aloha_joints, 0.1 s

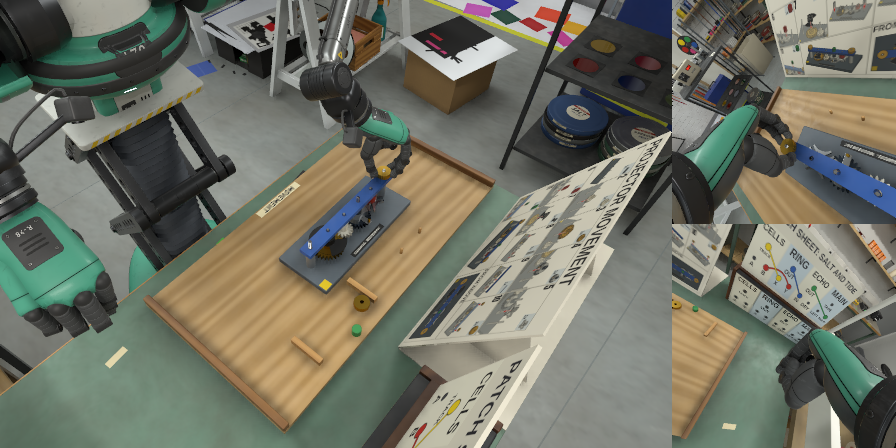R joints 93 66 -67 107 -108 82 -141, 531 -280 263, 0 0 -100, 100 0 0, 0, tips 21 44 80, 17 48 124, 6 44 75, -10 40 66, -22 38 59. L joints 119 40 -126 108 70 -86 124, 512 222 97, 0 0 -100, -55 -84 0, 19, tips 16 -28 124, 24 -62 125, 5 -61 125, -10 -40 61, -20 -39 55. Torso joints 275. Base. Camera 875 -282 724, -43 44 -79, 71 70 1
[2.085, 0.692, -2.196, 1.879, 1.218, -1.494, 2.172, 0.20, 0.016, -0.028, 0.124, 0.024, -0.062, 0.125, 0.005, -0.061, 0.125, -0.010, -0.040, 0.061, -0.020, -0.039, 0.055, 1.623, 1.160, -1.166, 1.875, -1.885, 1.425, -2.458, 0.00, 0.021, 0.044, 0.080, 0.017, 0.048, 0.124, 0.006, 0.044, 0.075, -0.010, 0.040, 0.066, -0.022, 0.038, 0.059, 0.275, 0.000, 0.000, 0.000]

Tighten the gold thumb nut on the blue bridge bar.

[2.068, 0.881, -2.166, 2.014, 1.013, -1.293, 1.788, 0.04, 0.018, -0.058, 0.112, 0.021, -0.046, 0.119, 0.005, -0.046, 0.118, -0.010, -0.040, 0.059, -0.020, -0.039, 0.054, 1.620, 1.161, -1.168, 1.874, -1.887, 1.421, -2.458, 0.00, 0.021, 0.044, 0.080, 0.017, 0.047, 0.125, 0.006, 0.044, 0.075, -0.010, 0.040, 0.066, -0.022, 0.038, 0.060, 0.276, 0.000, 0.000, 0.000]
